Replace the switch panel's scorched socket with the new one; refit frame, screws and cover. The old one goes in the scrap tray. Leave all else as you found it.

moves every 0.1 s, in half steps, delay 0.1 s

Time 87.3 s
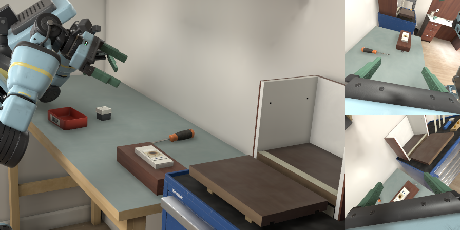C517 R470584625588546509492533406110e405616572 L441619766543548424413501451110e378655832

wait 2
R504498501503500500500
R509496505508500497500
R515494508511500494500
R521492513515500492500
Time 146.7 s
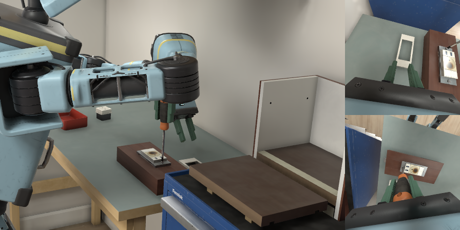C517 R499627657500600500423500564033e504575580 L520656697531577444412500452030e433617758

R499498502500614500500e497484500
R500500503501614498500
R502500501500616500500
R500500503500618500500
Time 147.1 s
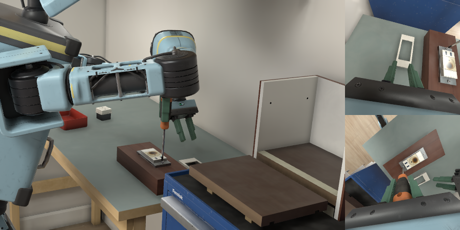C517 R499626657500600500495500600033e504572581 L520656697531577444412500452030e433617758

R500500503500620500500e497484500
R500500500500620500500
R502500501501620498500
R503500500500620500500
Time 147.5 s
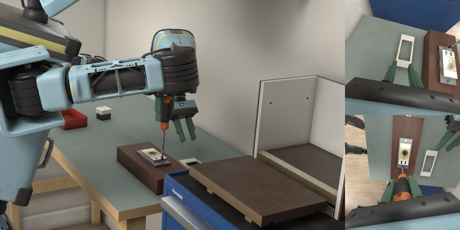C517 R499626658500600500574501567033e503570581 L520656697531577444412500452030e433617758

R502500501500618500500e496482502
R502500501500618500500
R501498498498620499500
R501500498500620500500
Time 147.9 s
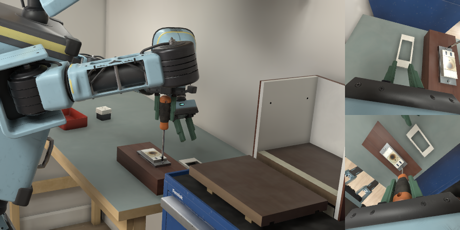C517 R499626658500600500599500484033e503566581 L520656697531577444412500452030e433617758

R501500498500620500500e494478500
R501500498500620500500
R501498498500620500500
R500500497498620499500
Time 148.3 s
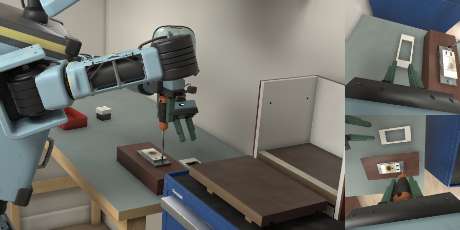C517 R499626657500600500549500413033e502562581 L520656696531577444412500452030e433617758

R498500499498620499500
R500500500500616500500e492476503
R500506500500602500500
R500512500500576500500
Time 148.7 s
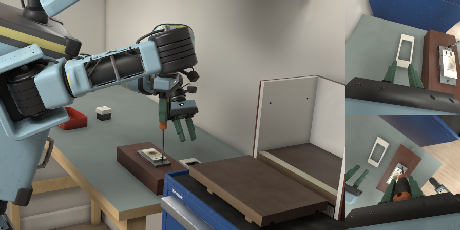C517 R499626657500600500463500407033e500558581 L520656697531577444412500452030e433617758

R500514500500514500500
R500514500502454501500
R501514498500412503500
R500514500500390503500
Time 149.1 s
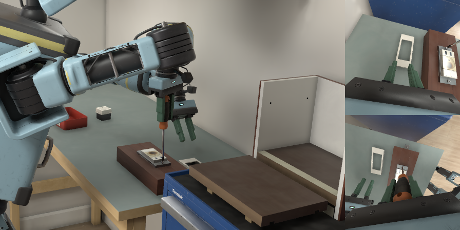C517 R499626657501600499449500414033e500557582 L520656696531577444412500452030e432617758

R500514500500382503500e508524497
R498514499499380502500e507520498
R497514500499380502500e507522498
R498514499499380502500
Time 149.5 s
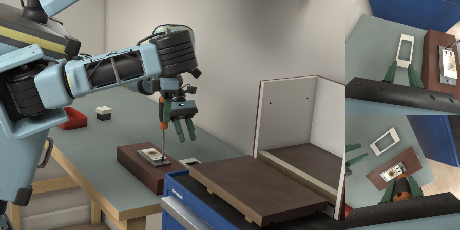C517 R499626657501600500529500404033e501561581 L520657696531577444412500452030e433617758

R498514499497380503500
R497514497497380503500
R497514497499380502500
R498514496499380502500e504518498
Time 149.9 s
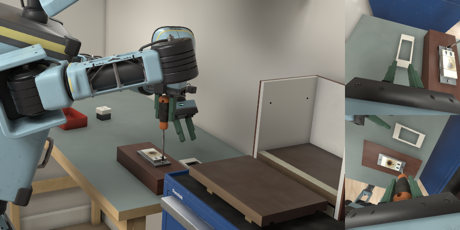C517 R499626658501600501592500461033e503565581 L520656697531577444412500452030e433617758

R498514496497380503500
R498514496497380500500
R500514494497380500500
R501514493497380500500
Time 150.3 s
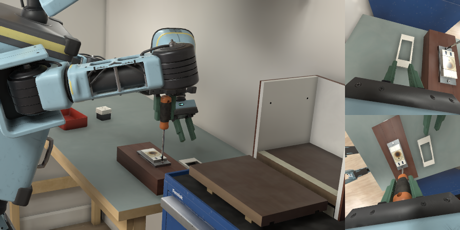C517 R499626658500600501589499546033e503569581 L520656697531577444412500452030e433617758

R502514494497380500500e503516500
R502514494497380500500e502512501
R504514495497380500500e503514503
R503514497498380499500
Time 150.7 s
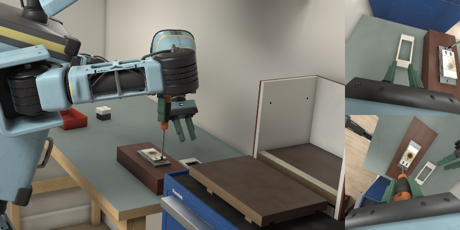C517 R498626658500600501531499595033e504571580 L520656696531577444412500452030e432617758

R503514497498380499500
R504514495498380499500
R504514495498380499500
R503510497498384499500e500510500
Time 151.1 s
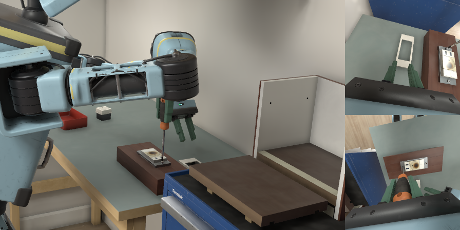C517 R499627657500600500438499578033e504574580 L520656697531577444412500452030e433617758

R503510497498398499500e500506500
R503510497497418500500e501510498
R503510497497454500500e502508501
R501510498497482500500
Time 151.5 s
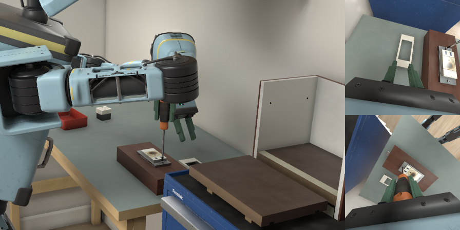C517 R499627657500600501401500516033e504576580 L520656697531577444412500452030e433617758

hold
hold
hold
hold
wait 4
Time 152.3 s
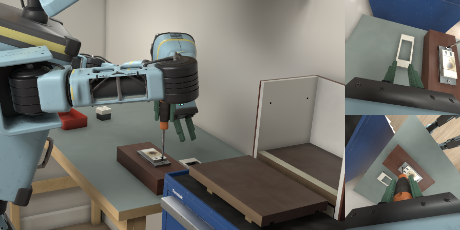C517 R499627657500600500400500509033e504576580 L520656697531577444412500452030e433617758

hold
hold
hold
hold
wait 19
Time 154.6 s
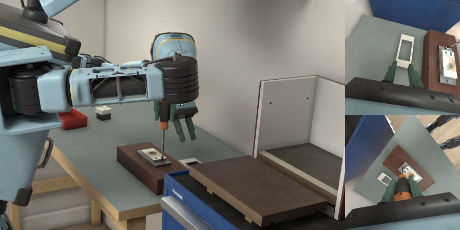C517 R499627657500600500400500509033e504576580 L520656697531577444412500452030e433617758

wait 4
R501494496
R500480497499502502500
R500468500500514500500
R499470504500532500500
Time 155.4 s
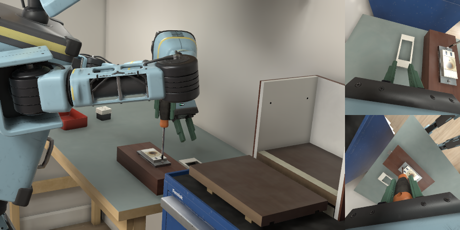C517 R499624657500600500401500511033e504575580 L520656696531577444412500452030e433617758

R495480509500558500500
R492494515500582500500
R491500516500596500500e497484516
R491500516501602498500e495480514
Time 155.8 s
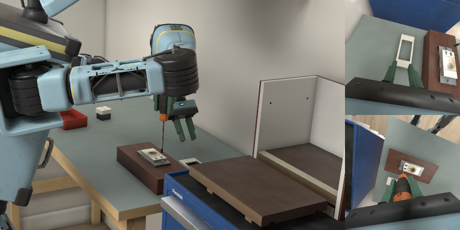C517 R498621659500600500417500556033e504572582 L520656697531577444412500452030e433617758

R492500515500604497500e495482514
R493500518500604500500e496486517
R493502518500604500500e496488517
R491500516500604500500e495486514
